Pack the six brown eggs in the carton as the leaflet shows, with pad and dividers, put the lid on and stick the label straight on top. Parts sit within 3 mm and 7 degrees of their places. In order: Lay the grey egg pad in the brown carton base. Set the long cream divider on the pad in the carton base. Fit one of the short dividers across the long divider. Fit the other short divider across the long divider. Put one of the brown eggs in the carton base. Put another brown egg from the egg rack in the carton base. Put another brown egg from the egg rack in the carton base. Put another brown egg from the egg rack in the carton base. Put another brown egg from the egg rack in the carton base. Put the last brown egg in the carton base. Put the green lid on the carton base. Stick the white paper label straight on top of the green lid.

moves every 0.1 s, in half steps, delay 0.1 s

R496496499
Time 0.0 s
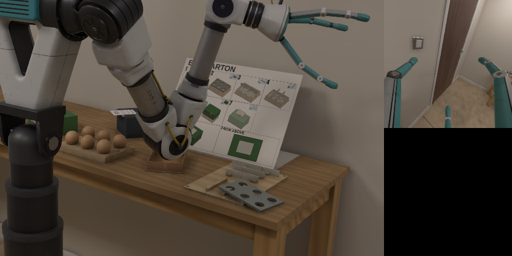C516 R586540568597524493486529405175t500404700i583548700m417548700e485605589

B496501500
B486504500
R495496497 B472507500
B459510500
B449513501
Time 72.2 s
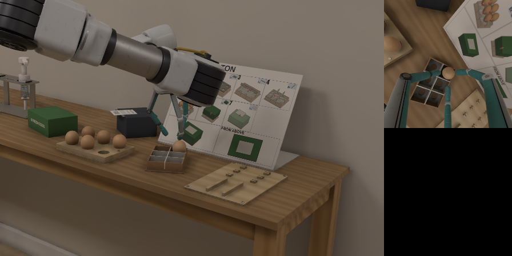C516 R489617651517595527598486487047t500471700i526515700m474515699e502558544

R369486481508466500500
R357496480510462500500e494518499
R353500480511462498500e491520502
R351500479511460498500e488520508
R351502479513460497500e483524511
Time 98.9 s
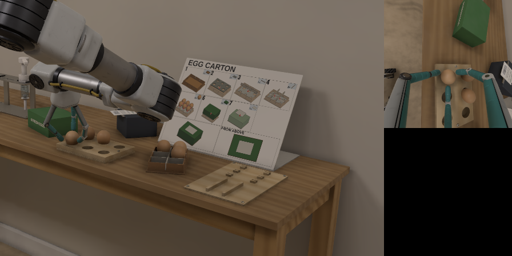C516 R411630661499586550588477542047t500470700i526515700m474515700e479575564

hold
hold
Rt500505500i495498500m505497500
hold
Rt500505500i495497500m505497500
Rt500505500i499499500m501499500
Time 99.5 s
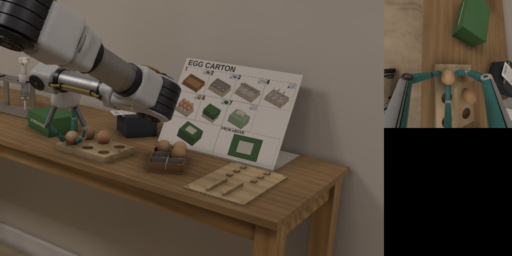C516 R411630661499586550588477542038t500476700i523513700m478513700e479575564

Rt500505500
Rt500501500i498499499m502499499
Rt500503499i492495498m508495498
Rt500507497i486492496m514492496
Rt500511496i484491495m516491495
hold
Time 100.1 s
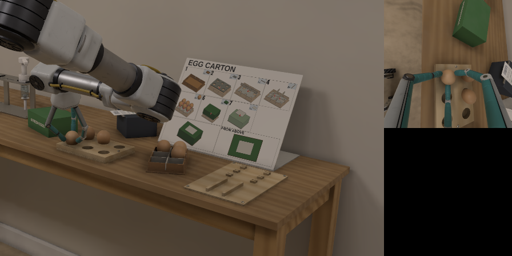C516 R411630661499586550588477542036t500477699i522513700m479512700e479575564

hold
hold
R496484499m515492495
R496470499i484492495
R498440500
R500418500e513460517
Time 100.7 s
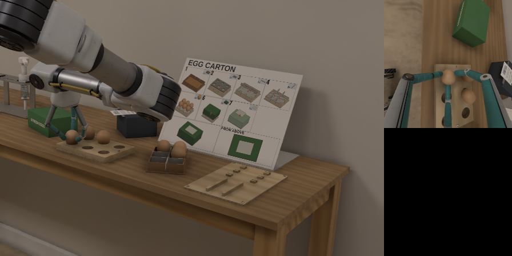C516 R411628661499586550588477542034t500479698i522513700m479512700e479574564

R511406496498504500500e520454514
R529412490496508501500e525454505
R562436478491518502500e538466483
R593460466489524504500e551476462
R617480459487530505500e558482445
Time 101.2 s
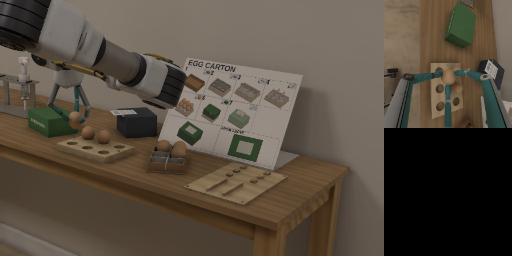C516 R417613660501588548590478538034t500479698i522513700m479512700e484566564

R628490455487534505500e560486437
R630494454487536503500e557486434
R632496454487538503500e555486434
R632496456487538501500e550484435
R632498454487538501500e548484436
